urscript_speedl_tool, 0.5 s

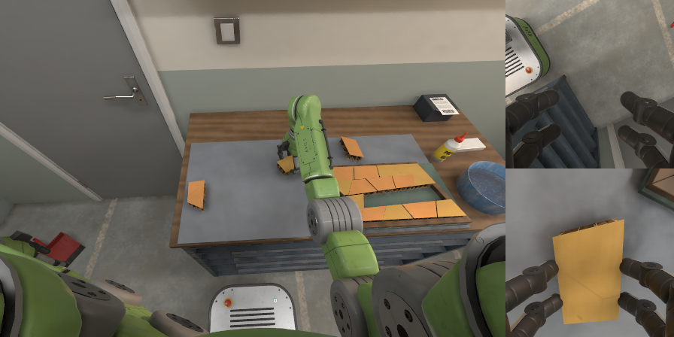R 145 656 468, 0 100 0, 48 0 -88, 54, tips 18 -35 147, 18 35 146, -18 35 146, -18 -35 146. L -533 598 100, 0 100 0, -90 0 44, 56, tips 18 36 146, 18 -36 146, -18 -36 147, -18 37 147. Base. Head -3 56. Camera 717, 0 83 56, 100 0 0

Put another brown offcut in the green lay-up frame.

speedl(in_tool([0.068, 0.068, -0.068, 0.00, 0.00, 0.08]), a=5) # right
rq_move(176) # right
set_thumb([0.000, 0.000, 0.000]) # right
set_index([0.000, 0.000, 0.000]) # right
set_middle([0.000, 0.000, 0.000]) # right
set_ring([0.000, 0.000, 0.000]) # right
speedl(in_tool([0.000, 0.000, 0.000, 0.00, 0.00, 0.00]), a=5) # left
rq_move(142) # left
set_thumb([0.000, 0.000, 0.000]) # left
set_index([0.000, 0.000, 0.000]) # left
set_middle([0.000, 0.000, 0.000]) # left
set_ring([0.000, 0.000, 0.000]) # left
set_base([0.000, 0.000, 0.000])
set_head([0.00, 0.00])
